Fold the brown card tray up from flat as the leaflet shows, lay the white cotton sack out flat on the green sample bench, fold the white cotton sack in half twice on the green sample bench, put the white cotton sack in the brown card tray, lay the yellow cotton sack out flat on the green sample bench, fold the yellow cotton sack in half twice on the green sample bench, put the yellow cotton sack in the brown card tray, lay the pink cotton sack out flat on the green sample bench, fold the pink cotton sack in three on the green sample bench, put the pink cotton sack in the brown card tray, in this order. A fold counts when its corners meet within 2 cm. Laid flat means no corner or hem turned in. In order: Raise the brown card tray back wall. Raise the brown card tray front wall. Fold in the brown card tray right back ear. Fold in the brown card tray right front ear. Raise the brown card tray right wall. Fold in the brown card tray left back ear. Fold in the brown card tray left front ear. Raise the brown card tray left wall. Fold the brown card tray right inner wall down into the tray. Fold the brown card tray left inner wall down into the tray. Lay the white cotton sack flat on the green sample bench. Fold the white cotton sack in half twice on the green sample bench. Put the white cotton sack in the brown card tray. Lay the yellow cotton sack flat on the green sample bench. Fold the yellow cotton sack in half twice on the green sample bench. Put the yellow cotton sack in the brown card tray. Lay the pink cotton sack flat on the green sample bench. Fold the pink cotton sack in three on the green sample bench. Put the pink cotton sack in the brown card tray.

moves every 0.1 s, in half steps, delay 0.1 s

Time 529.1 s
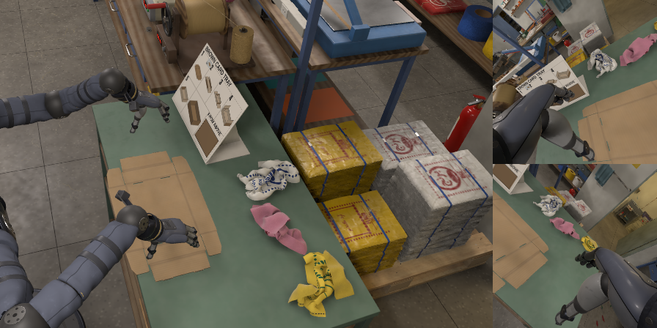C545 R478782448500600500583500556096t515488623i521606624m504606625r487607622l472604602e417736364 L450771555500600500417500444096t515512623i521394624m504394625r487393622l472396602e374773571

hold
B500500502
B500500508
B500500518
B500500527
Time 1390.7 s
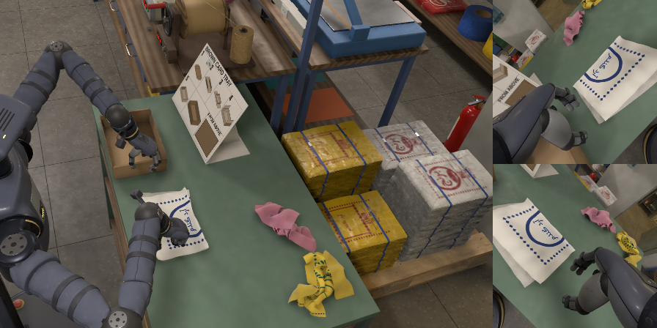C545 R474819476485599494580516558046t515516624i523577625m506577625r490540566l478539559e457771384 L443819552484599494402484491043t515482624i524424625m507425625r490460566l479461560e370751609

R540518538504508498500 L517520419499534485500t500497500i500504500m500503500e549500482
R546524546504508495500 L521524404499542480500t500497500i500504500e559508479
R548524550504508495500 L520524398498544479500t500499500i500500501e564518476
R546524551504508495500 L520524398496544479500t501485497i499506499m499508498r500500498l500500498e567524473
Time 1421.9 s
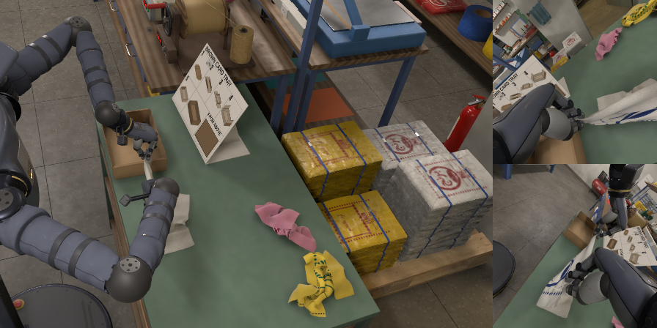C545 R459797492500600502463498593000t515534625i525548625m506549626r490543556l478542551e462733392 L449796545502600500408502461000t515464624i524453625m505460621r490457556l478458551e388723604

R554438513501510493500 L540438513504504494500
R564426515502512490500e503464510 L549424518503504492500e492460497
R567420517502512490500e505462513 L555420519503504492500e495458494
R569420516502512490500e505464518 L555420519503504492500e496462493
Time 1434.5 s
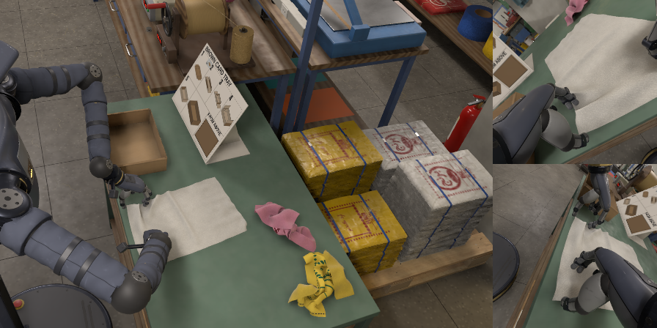C545 R457849484495600498481501598056t515512625i524582626m506582625r490541565l478539559e461756397 L438849536495600498407495464055t515488624i523418626m506418625r490460566l479460559e395759595

R497500499 L496500497
R497498499 L495498498
R497496499
R497490499 L498490501
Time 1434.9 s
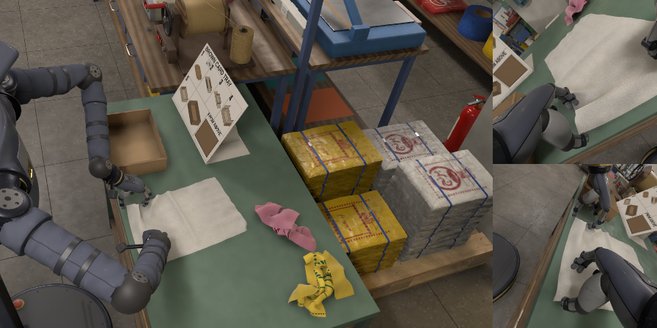C545 R457849484495600498481501598056t515512625i524582626m506582625r490540566l478539560e461756397 L437849536495600498407494464055t515488624i523418626m506418625r490460566l479461560e394760595

R500466500498502501500 L500464500
R507442501498508501500 L505440504e499460516
R527436504496522502500 L517438516499504503500
R545446509495536503500 L530446527497506504500
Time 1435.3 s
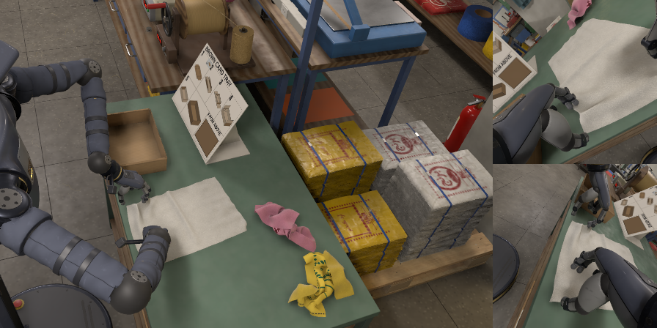C545 R457842484495600497483502599056t515512625i524582626m506582625r490540566l478539560e461752395 L437842536495600498407495464055t515488624i523418626m506418625r490460566l479461560e394755597

R557456511493544504500 L539454536496508505500
R564460515490548503500 L543460541495508507500
R568460515490550503500e510478515 L544462543495508507500e489448517
R567462513490552503500e511478517 L543462541495508507500e494450510
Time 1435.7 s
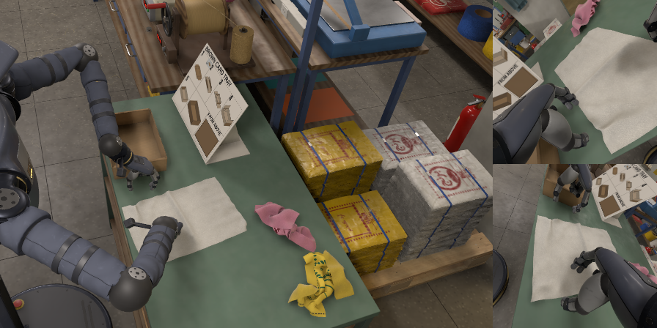C545 R469832486492599494514507599056t515512625i524582626m506582625r490540566l478539560e462746395 L445832543491599496405490469055t515488624i523418626m506418625r490460566l479461560e391745602

R566462511490552503500 L543460541495508507500e493454508
R564462512490550503500 L542460539496510505500e494460505
R564462512490550503500 L543462541496510505500
R563464513492548502500 L541464540496508506500
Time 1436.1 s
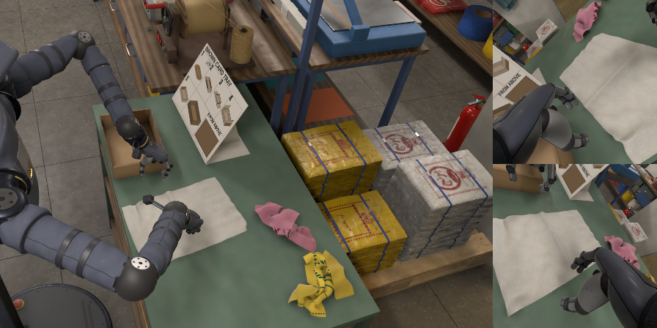C545 R483823489486599491550515585056t515512625i524582626m506582625r490540566l478539560e464742399 L454823552486599493404484476055t515488624i523418626m506418625r490460566l479461560e389734604

R550470510492540502500 L534470532496506505500
R535478507494528501500 L523478519497504504500
R517488503498514501500 L510490511
R504498500500504500500 L504496503
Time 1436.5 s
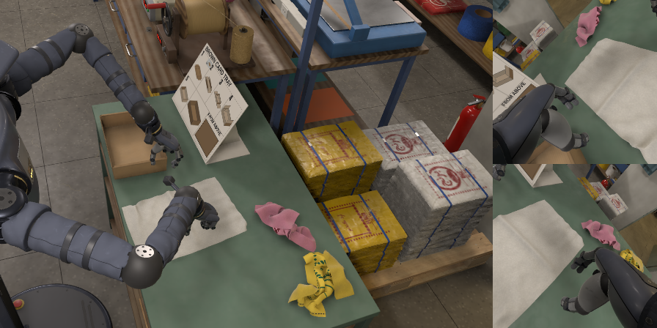C545 R494817491481598490573520566056t515512625i524582626m506582625r490540566l478539560e466739405 L461817559481598491404480481055t515488624i523418626m506418625r490460566l479461560e389729604

hold
hold
R499518507502502495500t500497500i500503500m500503500 L502518495502494495500t500504500i500497500m500496500
R499538516504506491500 L505538488504488491500
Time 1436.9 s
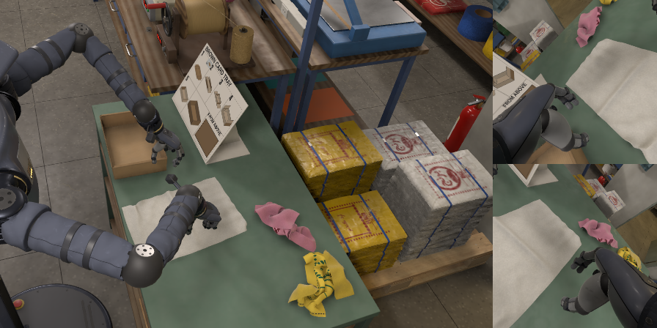C545 R495816491481598491574520564056t515512625i524582626m506582625r490540566l478539560e467739405 L462816559481598491404480481055t515488624i523418626m506418625r490460566l479461560e389729604

R499560525507510487500 L511560481507480487500m500497500
R501574529509514482500e498550528 L517574476510476484500e536560475
R500582531511514481500e496560531 L517582471511474481500e538570465
R500578531511514481500e491568531 L516580474511474481500e534576460
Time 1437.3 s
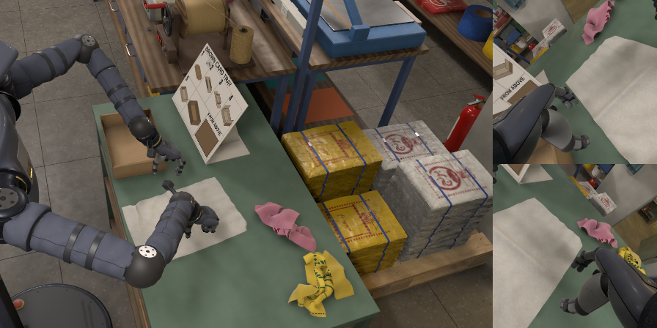C545 R495828496490599496580511559061t515509625i524585626m506585625r490540566l478539560e467747409 L464828555491599494406490468062t515492624i523415626m506414625r490460566l479461560e394739600

R498568523508512485500e489562526 L510570479508480485500e525566465
R499556516504508491500 L505556488506486490500
R500546509 L502544495
R499538503501500497500 L501538497
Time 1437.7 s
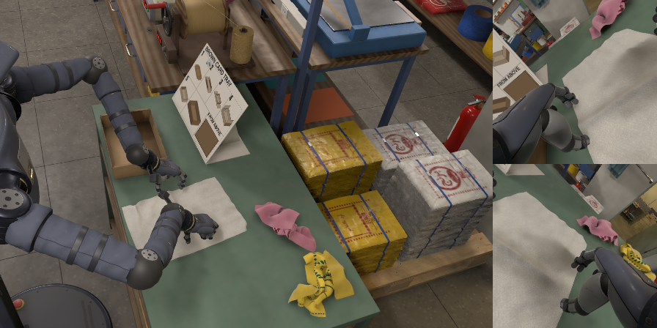C545 R496843501500600502585499553061t515509625i524585626m506585625r490540566l478539560e465760415 L467844551502600499412502453062t515492624i523415626m506414625r490460566l479461560e400753593

R499530498 L500530500
R499520498 L500520500
R500510500 L500510500
hold
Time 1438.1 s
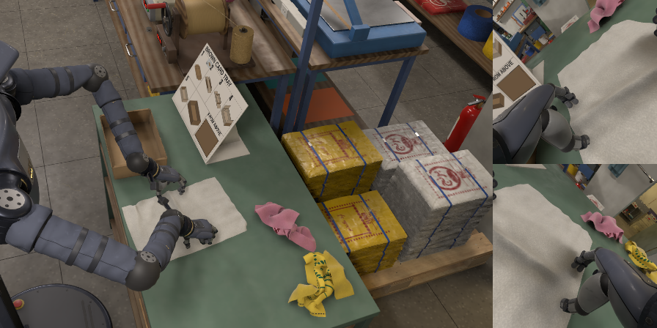C545 R496850501501600502585498553061t515509625i524585626m506585625r490540566l478539560e463764417 L468850551503600500412502453062t515492624i523415626m506414625r490460566l479461560e400757591

hold
hold
R500504500 L500504500
R500506500
R499508498 L498506501t500499500
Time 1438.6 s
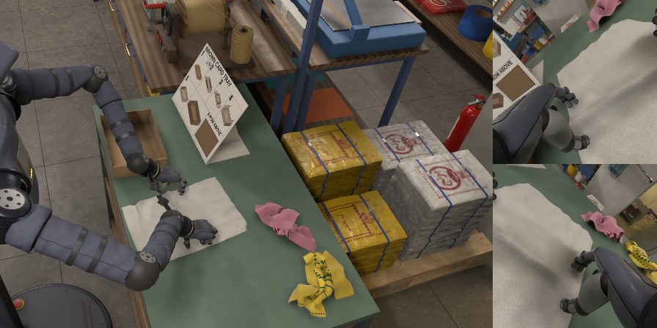C545 R496851502501600502585498553062t515508625i524585626m506585625r490540566l478539560e463765417 L468851551503600500412502453062t515492624i523415626m506414625r490460566l479461560e400758590

hold
Rt500499500 L500508500
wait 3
Rt500504500i500495500m500495500 Lt500494501i500504500m500505500
Lt500494500
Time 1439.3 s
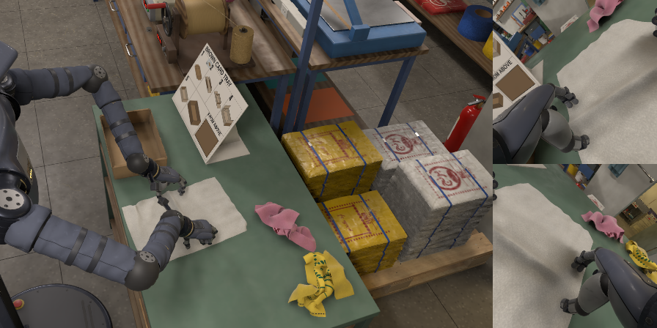C545 R496851502501600502585498553061t515509624i524585626m506585625r490540566l478539560e463765417 L468851551502600499412502453062t515492624i523415626m506414625r490460566l479461560e401758590

Rt500505500m500495500 Li500504500m500505500
R502508499i500495500m500495500 Li500504500m500505500
R502510499t500505500i500495500m500495500 Lt501495500i500505500m500505500
Ri500495500m500495500 Li500505500m500505500
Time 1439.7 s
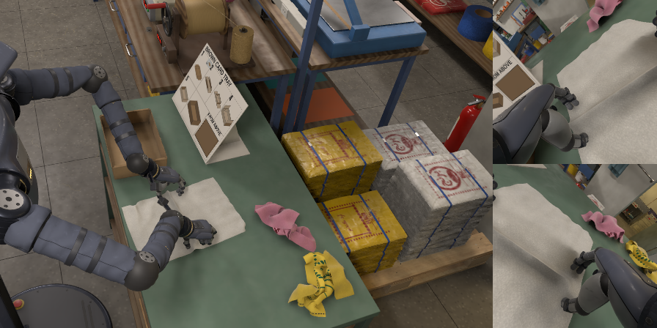C545 R496851502501600502585498553054t515511624i524579626m506579625r490540566l478539560e463765417 L467851551502600499412502453053t514488624i523420626m506420625r490460566l479461560e401758590

Rt501505500i500495500m500495500 Lt501495500i500505500m500505500
Rt501505500i500494500m500495500 L501510502i500506500m500505500
Rt501505500i500494500m500495500 Lt500495500i500506500m500505500
Rt500505500i500494500m500495500 L501508502i500506500m500505500
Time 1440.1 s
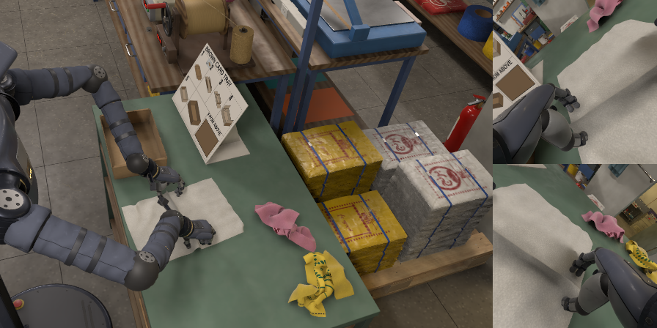C545 R496851502501600502585498553045t515513624i524572626m506573625r490540566l478539560e463765417 L467851551503600500412502453044t515485624i523427626m506427625r490460566l479461560e401758590

Rt500506500i500494500m500495500 Lt501495500i500506500m500505500
Ri500494500m500495500 Lt501495500i500506500m500505500
R502508499t501506500i500494500m500495500 Lt501495500i500506499m500505500
Rt501506500i500494500m500495500 Lt501495500i500506499m500505500
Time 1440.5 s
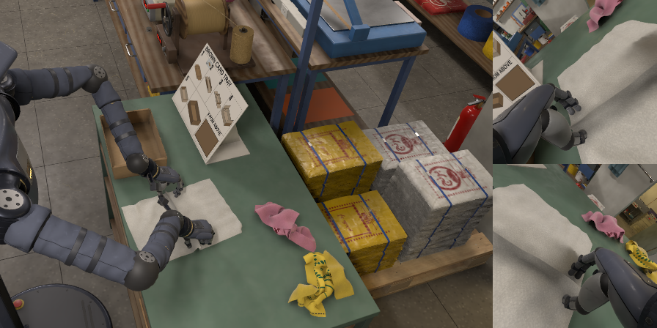C545 R496851502501600502585498553034t514516624i524565626m506566625r490540566l478539560e463765417 L467851551503600499412502453034t514482624i523434626m506433625r490460566l479461560e401758590

Rt501506500i500494500m500495500 Lt501495500i500506500m500505500
Rt500506500i500494500m500495500 Lm500505500
R502510499t500506500i500493499m500495500 Lt500495500i500504500m500505500
Rt500506500i500493499m500495500 L501510502t500495500i500505500m500505500
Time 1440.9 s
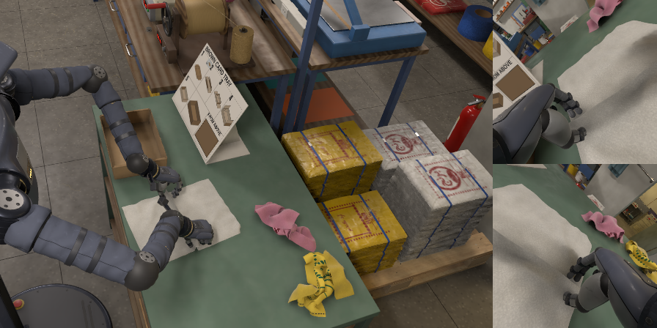C545 R496851502501600502585498553023t515521624i524558626m506560625r490540566l478539560e463765417 L467851551503600500412502453023t515478624i523441626m506439625r490460566l479461560e401758590

Rt500506500i500494499m500495500 Lt500495500i500505500m500505500
Rt500506500i500495500m500495500 Lt501495500i500505500m500504500
Rt500506500i500496500m500495500 Lt501495500i500506499m500505500
Rt500507500i499496499m500495500 Lt501495500i500505499m500504500
